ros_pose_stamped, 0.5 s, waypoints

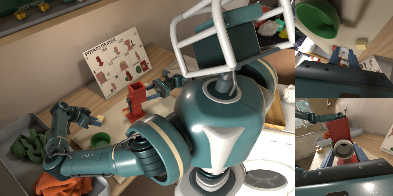R 480 -109 957, 17 99 -1, 99 -17 1, 58. L 513 169 916, -13 -65 -75, 99 -8 -11, 28. Base. Camera -185 440 1753, 55 -47 -69, -65 -76 0
right_pose: {position: {x: 0.4799, y: -0.1085, z: 0.9570}, orientation: {x: -0.540, y: -0.459, z: -0.540, w: 0.454}}
right_gripper: {position: 0.0582}
left_pose: {position: {x: 0.5134, y: 0.1686, z: 0.9159}, orientation: {x: 0.673, y: 0.648, z: -0.294, w: 0.202}}
left_gripper: {position: 0.0282}
base: {forward: 0.0000, left: 0.0000, turn_left: 0.000}

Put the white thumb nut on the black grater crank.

right_pose: {position: {x: 0.4801, y: -0.1066, z: 0.9575}, orientation: {x: -0.540, y: -0.458, z: -0.541, w: 0.453}}
right_gripper: {position: 0.0449}
left_pose: {position: {x: 0.5084, y: 0.1086, z: 0.9380}, orientation: {x: 0.365, y: 0.741, z: -0.544, w: 0.147}}
left_gripper: {position: 0.0149}
base: {forward: 0.0001, left: -0.0002, turn_left: 0.000}
